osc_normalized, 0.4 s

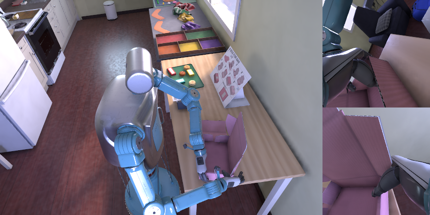R 525 -137 86, 5 87 -49, 96 -18 -22, 76, tips -4 14 124, 21 104 125, 4 106 126. L 393 -134 31, 33 1 -94, 0 100 1, 44, tips 15 -17 125, 21 -76 126, 4 -76 125. Base. Camera 314 -747 1166, -14 70 -70, 99 10 -9

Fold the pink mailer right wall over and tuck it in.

[-0.142, -0.109, 0.025, -0.015, 0.002, 0.005, -0.91, 0.029, -0.114, -0.006, 0.000, 0.000, 0.000, 0.000, 0.000, 0.000, -0.159, 0.082, 0.481, -0.021, 0.045, 0.030, -0.01, -0.001, 0.028, 0.000, 0.000, -0.028, 0.000, 0.000, -0.031, 0.000, 0.000, 0.000, 0.000]
